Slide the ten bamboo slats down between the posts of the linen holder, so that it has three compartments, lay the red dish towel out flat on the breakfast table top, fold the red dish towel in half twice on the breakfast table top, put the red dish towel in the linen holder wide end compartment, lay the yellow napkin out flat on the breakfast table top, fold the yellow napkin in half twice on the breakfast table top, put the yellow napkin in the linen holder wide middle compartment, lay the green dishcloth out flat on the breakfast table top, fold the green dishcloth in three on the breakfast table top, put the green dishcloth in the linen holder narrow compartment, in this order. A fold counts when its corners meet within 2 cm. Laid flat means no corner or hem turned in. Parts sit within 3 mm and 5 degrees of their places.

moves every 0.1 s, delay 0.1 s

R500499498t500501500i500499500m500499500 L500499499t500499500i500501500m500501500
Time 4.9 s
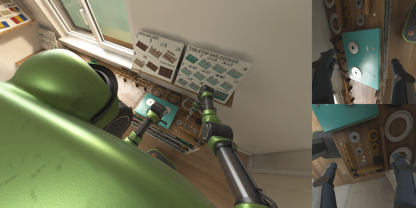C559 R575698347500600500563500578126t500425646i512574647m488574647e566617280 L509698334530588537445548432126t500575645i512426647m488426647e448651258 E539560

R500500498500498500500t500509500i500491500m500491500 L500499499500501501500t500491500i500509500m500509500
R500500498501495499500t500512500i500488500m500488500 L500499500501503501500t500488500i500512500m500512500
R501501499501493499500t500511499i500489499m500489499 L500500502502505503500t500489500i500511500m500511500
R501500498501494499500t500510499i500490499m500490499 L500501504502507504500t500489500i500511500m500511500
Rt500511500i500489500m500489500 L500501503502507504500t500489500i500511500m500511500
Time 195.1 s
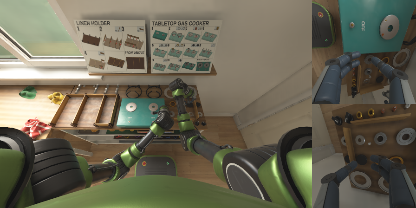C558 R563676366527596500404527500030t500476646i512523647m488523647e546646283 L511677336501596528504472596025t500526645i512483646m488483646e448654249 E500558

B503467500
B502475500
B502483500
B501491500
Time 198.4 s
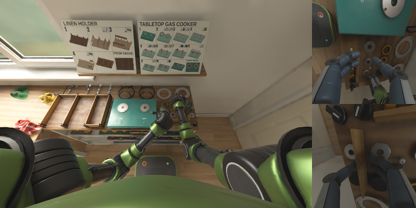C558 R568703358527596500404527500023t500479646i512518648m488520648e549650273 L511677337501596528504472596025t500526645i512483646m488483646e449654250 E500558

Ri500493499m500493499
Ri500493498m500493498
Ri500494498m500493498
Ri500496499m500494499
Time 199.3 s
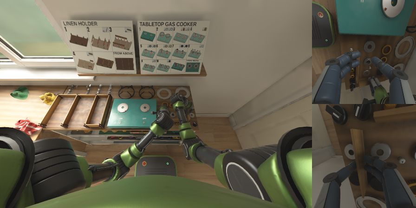C558 R568703358527596500404527500010t500480646i512506646m488506645e549650273 L511677337501596528504472596025t500526645i512483646m488483646e449654250 E500558

Rt500506501i500495497m500494497
Rt500507500i500495497m500495497
Rt500508499i500494497m500494497
Rt500511497
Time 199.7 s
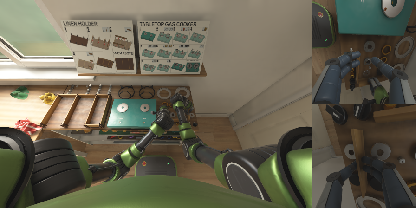C558 R568703359527596500404527500002t500483648i512502643m488502643e549650273 L511677337501596528504472596025t500526645i512483646m488483646e449654250 E500558

Rt500513495
Rt500513495
Rt500513495
hold
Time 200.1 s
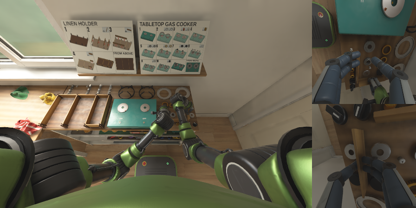C558 R568703359527596500404527500001t500485648i512503643m488502643e549650273 L511677337501596528504472596025t500526645i512483646m488483646e449654250 E500558

hold
R499495499
R499490499
R500482498
R500475497
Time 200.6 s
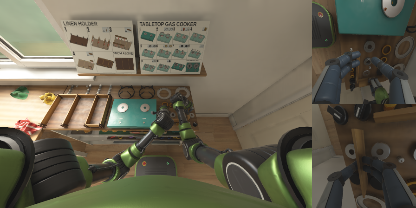C558 R568702358527596500404527500001t500485647i512503643m488503643e549650273 L511677337501596528504472596025t500526645i512483646m488483646e449654250 E500558

R502468498500499500500
R504464499500496500500
R510465499500491499500
R515468498500487499500
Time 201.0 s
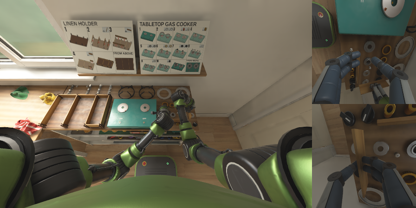C558 R569692358527596501404527498001t500485647i512503643m488503643e549650272 L511677337501596528504472596025t500526645i512483646m488483646e449654250 E500558

R520472497500484499500
R521475497500483500500
R522478497500482500500
R522482498500482500500
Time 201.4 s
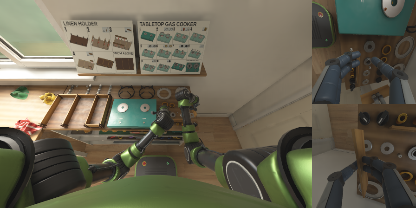C558 R574684358527596505405527482001t500485647i512503643m488503643e551652268 L511677337501596528504472596025t500526645i512483646m488483646e448654250 E500558

R522486498500482500500
R523489498500482499500
R523490498500482499500
R522491497500482499500
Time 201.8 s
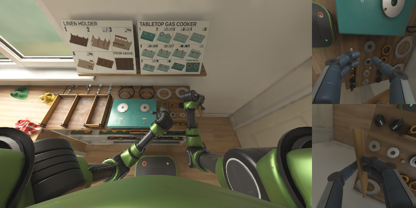C558 R582680358525596510411527463001t500485647i512503643m488503643e553653263 L511677337501596528504472596025t500526645i512483646m488483646e448654250 E500558

R522491496500482500500 L503500499
R521491496500482500500 L507502499
R521491496500482500500 L512504499
R520491497500482500500 L517507499
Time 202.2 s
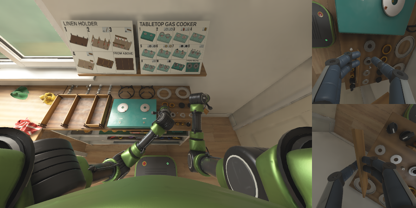C558 R589677357523596514420527446001t500485647i512503643m488503643e554654258 L513677337501596528504472596025t500526645i512483646m488483646e449654250 E500558

R519492496500483500500 L523510499
R517493496501486500500 L529513499
R514494497501489500500 L532515499500501500500
R510496498501492500500 L534515499
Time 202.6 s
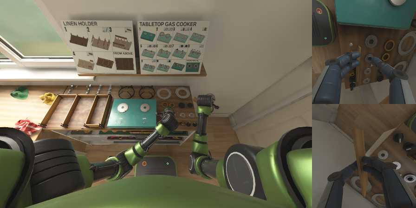C558 R595675356520596518430526433001t500485647i512503643m488503643e555654255 L520680337501596528504472596025t500526645i512483646m488483646e452654252 E500558

R506497499 L533514498
R503498499500497499500 L532513498
L528517498
L523521498
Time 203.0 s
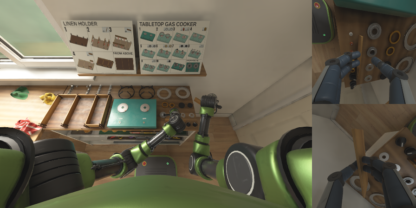C558 R597674356519596519435527429001t500485647i512503643m488503643e555654254 L530685337501596528504472596025t500526645i512483646m488483646e458653256 E500558

R499499499 L516524498
L508524498
L503520499
L500516499
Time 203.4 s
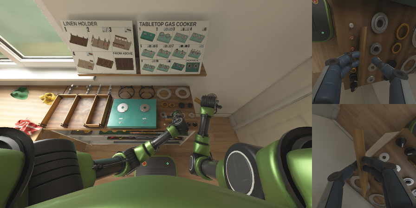C558 R597674356519596519435527429001t500485647i512503643m488503643e555654254 L536693336501596528504472596025t500526645i512483646m488483646e462652257 E500558

L499510500
hold
hold
L499500499
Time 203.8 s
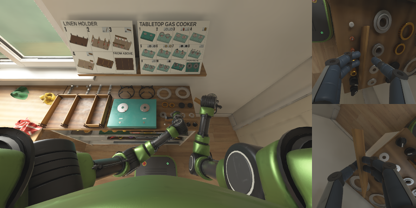C558 R597674356519596519435527429001t500485647i512503643m488503643e555654254 L536696337501596528504472596025t500526645i512483646m488483646e462652257 E500558

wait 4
R498499499
hold
hold
hold
Li500507500m500507500
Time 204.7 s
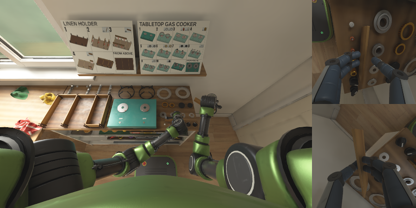C558 R597674356519596519435527429001t500485647i512503643m488503643e555654254 L536696336501596528504472596025t500526645i512483646m488483646e462652257 E500558

hold
hold
hold
hold
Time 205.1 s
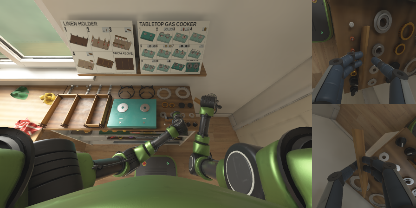C558 R596674356519596519435527429001t500485647i512503643m488503643e555654254 L536696336501596528504472596019t500526645i512489646m488489646e462652257 E500558

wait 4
L499501498
L499503498
L499507498
L499509498
L499511498
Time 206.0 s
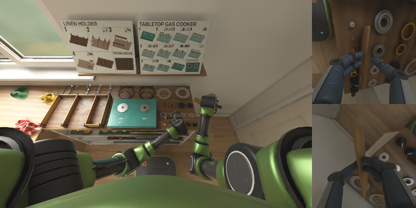C558 R596674356519596519435527429001t500485647i512503643m488503643e555654254 L536697336501596528504472596019t500526645i512490646m488490646e462652257 E500558

L499510498500501500500
L499509499
L499507499
hold
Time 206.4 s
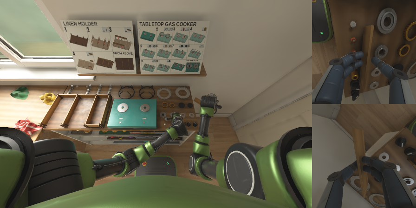C558 R596674356519596519435527429001t500485647i512503643m488503643e555654254 L536701336501596528505472596019t500526645i512490646m488490646e461652257 E500558

hold
hold
hold
Lt500485500i500512493m500512493
hold
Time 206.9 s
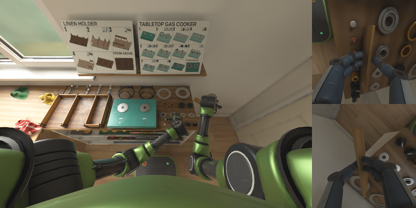C558 R596674356519596519435527429001t500485647i512503643m488503643e555654254 L536702336501596528505472596019t500526645i512490646m488490646e461652257 E500558

Lt500486500i500510493m500511493
Lt500487499i500510493m500509493
Lt500482496i500512491m500512491
Lt500479494i500515490m500515490
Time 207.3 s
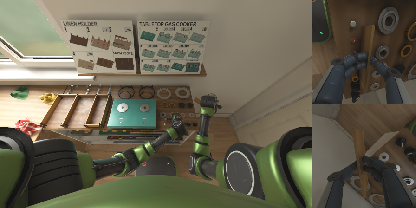C558 R596674356519596519435527429001t500485647i512503643m488503643e555654254 L536702336501596528505472596000t500516648i512499641m488499641e461652257 E500558

Lt500474489i500517488m500517488
Lt500471486
hold
hold
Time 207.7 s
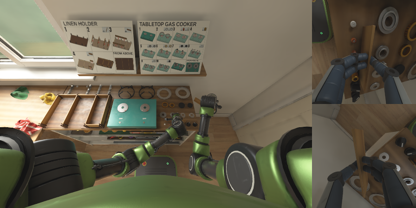C558 R596674356519596519435527429001t500485647i512503643m488503643e555654254 L536702336501596528505472596000t500515649i512500639m488500639e461652257 E500558

hold
hold
L498500499
hold
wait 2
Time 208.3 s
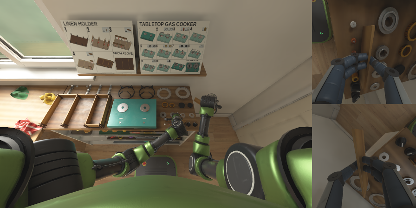C558 R596674356519596519435527429001t500485647i512503643m488503643e555654254 L536702336501596528505472596000t500515649i512500639m488500639e461652257 E500558

hold
L499495500
L499491500
L499482500
L499475499
L499471499
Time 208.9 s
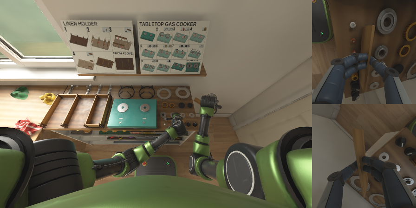C558 R596674356519596519435527429001t500485647i512503643m488503643e555654254 L535700336501596527505472596000t500515648i512500639m488500639e461652257 E500558

R498499498 L499469499
R493498498500498500500 L499463499
R487498497500496501500 L497455499
R479498496500493501500 L489453501500499500500
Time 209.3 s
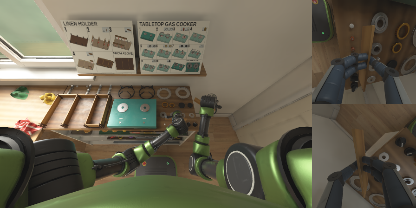C558 R596674356519596519435527429001t500485647i512503643m488503643e555654254 L535690336501596528505472596000t500515648i512500639m488500639e462652257 E500558

R471498494500491500500 L478456502
R462499493500488500500 L465468504
R454500492500486500500 L453479505500499500500
R448500492500484501500 L446489506501498500500
